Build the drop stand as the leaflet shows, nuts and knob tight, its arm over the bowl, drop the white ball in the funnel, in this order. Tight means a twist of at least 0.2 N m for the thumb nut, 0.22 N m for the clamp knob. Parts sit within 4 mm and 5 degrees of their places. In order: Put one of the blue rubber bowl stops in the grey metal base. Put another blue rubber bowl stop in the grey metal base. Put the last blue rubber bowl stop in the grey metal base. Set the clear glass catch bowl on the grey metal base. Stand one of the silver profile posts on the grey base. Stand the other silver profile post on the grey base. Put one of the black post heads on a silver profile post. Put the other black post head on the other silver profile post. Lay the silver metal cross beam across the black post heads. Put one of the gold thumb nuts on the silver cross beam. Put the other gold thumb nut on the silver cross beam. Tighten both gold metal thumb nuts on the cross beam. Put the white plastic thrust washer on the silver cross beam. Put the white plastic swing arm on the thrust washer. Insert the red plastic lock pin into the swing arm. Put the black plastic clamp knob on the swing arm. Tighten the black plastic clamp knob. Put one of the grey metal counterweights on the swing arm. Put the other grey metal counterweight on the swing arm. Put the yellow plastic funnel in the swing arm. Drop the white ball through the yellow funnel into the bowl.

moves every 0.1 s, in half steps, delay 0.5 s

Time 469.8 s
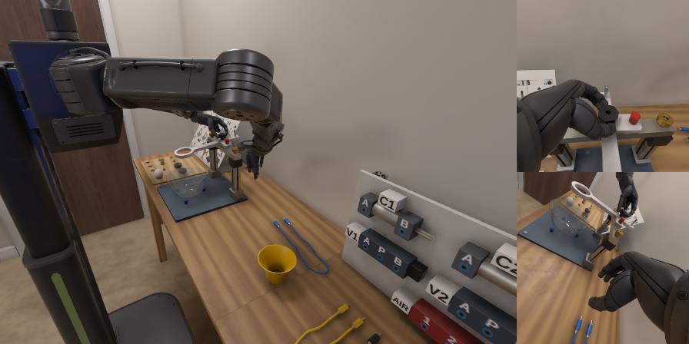C526 R496593443500600500470500596038t512514605i518565606m504564606r489566603l477567592e492514357 L462584515551575458432505427033t513483604i520438605m506438605r491464547l482465543e350546537

L498498498503500503500r500500503
L499496496510498510500r500500502l501500501
L501496494516498520500l501500501
L503494495522498529500l500500501
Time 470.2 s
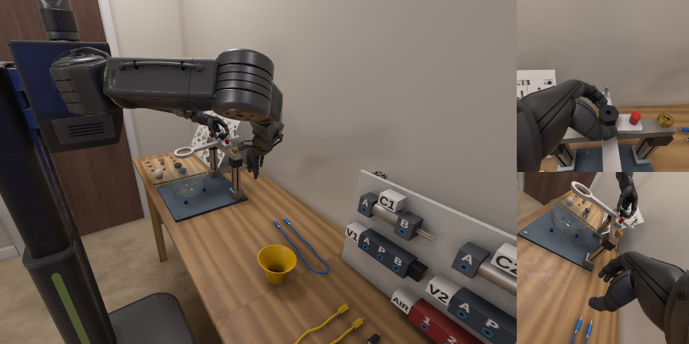C526 R496593443500600500470500596038t512514605i518565606m504564606r489566603l477567592e492514357 L462584515551575458432505427043t512489604i520433605m506433605r492465549l482466544e350546537

L505494495527500535500r500500501l500500501
L506494493531500537500l500500501
L504494493533500538500
L504494493530498539500r500501501l500500501e578490501
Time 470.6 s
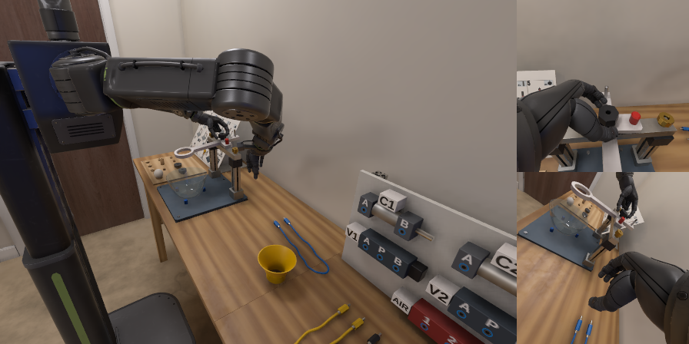C526 R496593443500600500470500596038t512514605i518565606m504564606r489566603l477567592e492513357 L462584515550576459432505427046t512490604i520432605m505432605r492465553l482467547e351546537

L504492493530498539500e582478501
L506492491530500539500e590444508
L506494491529500537500l501500501e594406512
L503494495528500533500e592380510
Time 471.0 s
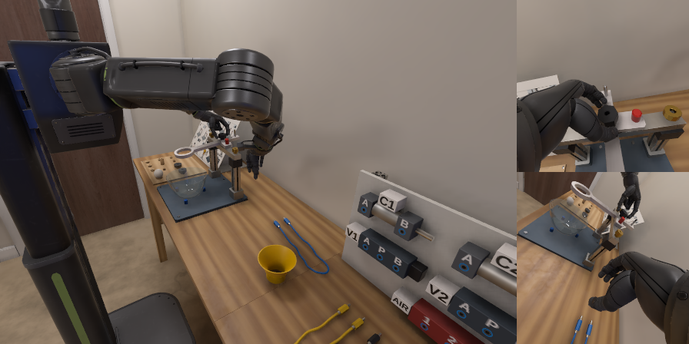C526 R496593443500600500470500596038t512514605i518565606m504564606r489566603l477567592e492513357 L462584515538587469432504427046t512490604i520432605m505432605r492466554l482467549e359546537

L501496496519480525500e601350498
Re502504500 L498496498509444516500e619324471
L497496503504412509500e634318441
L496492509503390503500e636336413
